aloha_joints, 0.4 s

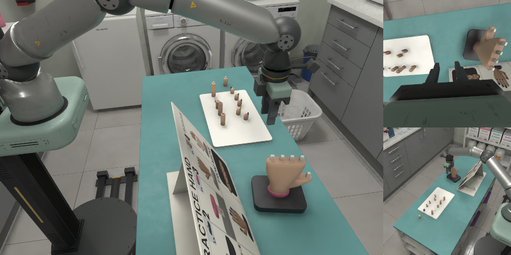R joints 21 57 14 57 -10 67 -9, 705 -163 188, 2 3 -100, -1 -100 -3, 38. Torso joints 592. Base. Camera 450 -703 623, 6 77 -64, 99 -12 -5
[0.362, 1.000, 0.237, 0.991, -0.177, 1.162, -0.151, 0.34, 0.592, 0.000, 0.000, 0.000]

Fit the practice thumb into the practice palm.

[0.237, 0.967, 0.253, 1.121, -0.201, 1.064, -0.126, 0.34, 0.592, 0.000, 0.000, 0.000]
